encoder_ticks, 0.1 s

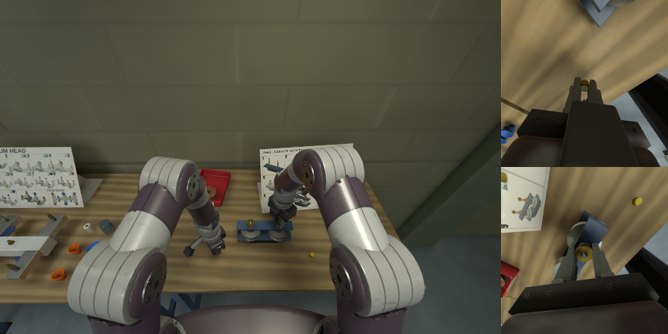R joints -11 27 32 90 0 31 -117, 452 -116 132, 0 0 -100, -79 -62 0, 30. L joints -11 25 45 99 0 10 -45, 374 128 61, 1 0 -100, -83 -56 -1, 16. Torso joints 805. Base. Camera 25 -1 835, 72 -1 -70, -1 -100 0
1927,2358,2415,3067,2047,2396,714,30,1923,2334,2557,3173,2046,2167,1540,16,805,0,0,2048

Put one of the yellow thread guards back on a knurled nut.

1929,2361,2415,3065,2052,2396,981,0,1932,2241,2514,3228,2048,2253,1635,1,805,0,0,2048
